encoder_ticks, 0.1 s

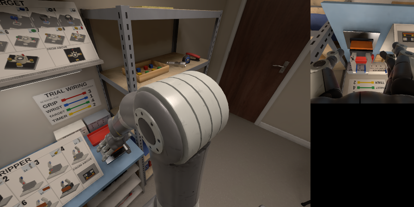R joints 36 0 38 138 6 21 -110, 506 24 144, 41 6 -91, -11 99 2, 107, tips 0 -66 175, 30 93 177, 0 64 178, -30 93 177. Torso joints 687. Base. Camera 11 104 772, 65 -48 -59, -59 -80 0
2462,2044,2475,3618,2111,2284,800,107,0,-66,175,30,93,177,0,64,178,-30,93,177,687,0,0,2048

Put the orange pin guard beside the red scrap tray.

2460,2057,2475,3617,2093,2273,820,107,0,-66,176,30,93,177,0,64,178,-30,94,177,686,0,0,2048
